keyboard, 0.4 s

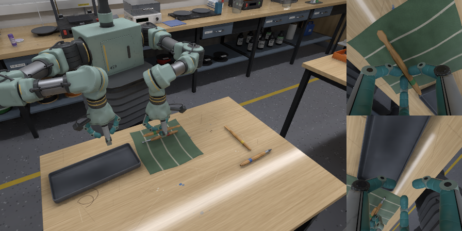R -244 553 586, 0 100 0, -44 0 90, 37, tips 0 -27 133, 23 13 133, -23 13 133. L -56 585 653, 0 100 0, 44 0 -90, 13, tips 0 17 132, 11 -7 132, -11 -7 132. Base. Camera 628, 0 61 79, 100 0 0

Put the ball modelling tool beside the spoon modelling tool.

R> r1 L> w1 x13
